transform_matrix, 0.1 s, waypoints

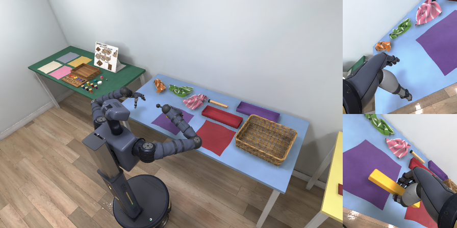R 511 -110 139, 0 1 -100, 100 0 0, 23, tips 15 24 124, 21 62 125, 3 62 125, -13 62 122, -28 60 109. L 483 254 172, 0 0 -100, -100 0 0, 96, tips 15 12 123, 21 -106 124, 4 -106 125, -13 -107 122, -28 -104 102. Base. Camera -409 -896 1336, 54 49 -69, 59 -80 -10
right matrix: 0.003 1.000 -0.002 0.511 1.000 -0.003 0.006 -0.110 0.006 -0.002 -1.000 0.139; gripper: 0.023; thumb: 0.015 0.024 0.124; index: 0.021 0.062 0.125; middle: 0.003 0.062 0.125; ring: -0.013 0.062 0.122; little: -0.028 0.060 0.109
left matrix: 0.000 -1.000 -0.003 0.483 -1.000 0.000 0.001 0.254 -0.001 0.003 -1.000 0.172; gripper: 0.096; thumb: 0.015 0.012 0.123; index: 0.021 -0.106 0.124; middle: 0.004 -0.106 0.125; ring: -0.013 -0.107 0.122; little: -0.028 -0.104 0.102
base: 0.000 0.000 0.000

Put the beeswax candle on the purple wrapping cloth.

right matrix: 0.006 1.000 0.004 0.524 1.000 -0.006 0.008 -0.083 0.008 0.003 -1.000 0.130; gripper: 0.008; thumb: 0.015 0.044 0.119; index: 0.020 0.049 0.120; middle: 0.004 0.059 0.124; ring: -0.012 0.060 0.122; little: -0.027 0.059 0.110
left matrix: 0.000 -1.000 0.000 0.483 -1.000 0.000 0.000 0.254 0.000 0.000 -1.000 0.172
